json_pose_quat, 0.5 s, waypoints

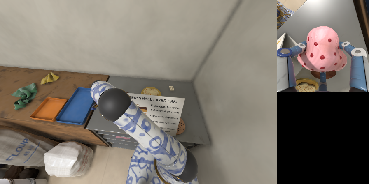R 369 429 87, 0 0 -100, 91 42 0, 82, tips 0 -52 147, 42 24 147, -40 23 147. Base. Camera 16 159 753, 63 7 -77, 11 -99 0
{"arm": {"position": [0.369, 0.429, 0.087], "rotation": [0.000, 0.539, 0.842, -0.001], "gripper": 0.082, "thumb": [0.000, -0.052, 0.147], "index": [0.042, 0.024, 0.147], "middle": [-0.040, 0.023, 0.147]}, "base": [0.000, 0.000, 0.000]}

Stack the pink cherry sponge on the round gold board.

{"arm": {"position": [0.452, 0.361, 0.100], "gripper": 0.066, "thumb": [0.000, -0.049, 0.147], "index": [0.038, 0.022, 0.147], "middle": [-0.037, 0.022, 0.146]}}
